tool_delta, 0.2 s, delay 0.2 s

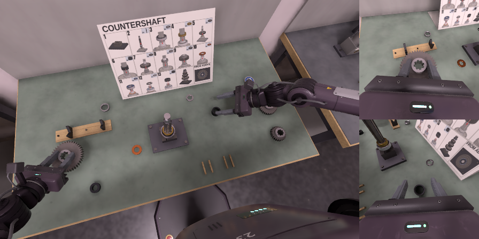R 194 654 310, -76 65 10, 14 0 99, 62. L -354 612 94, 7 65 76, 100 0 -9, 41. Base. Camera 1577, 4 94 35, 100 -5 0

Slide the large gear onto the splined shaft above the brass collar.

R500500499500500500510 L552565496477501519490 B500500500
